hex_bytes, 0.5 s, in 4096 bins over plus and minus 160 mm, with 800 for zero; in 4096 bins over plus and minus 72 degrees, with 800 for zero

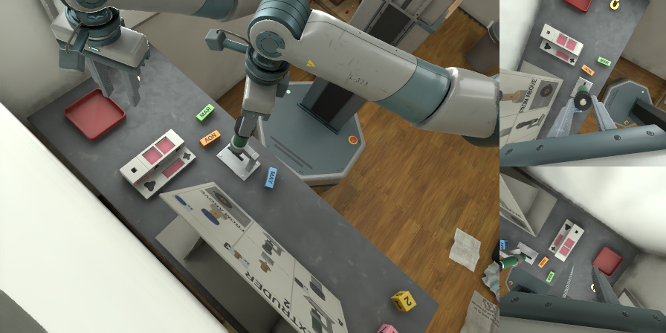R -154 558 355, 0 100 0, -96 0 29, 44. L 98 566 326, 0 100 0, 12 0 99, 42. Camera 1543, 17 92 36, 98 -18 0

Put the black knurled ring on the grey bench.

800800800800800800A7F7FD7FD82D7FF7FF7F2969
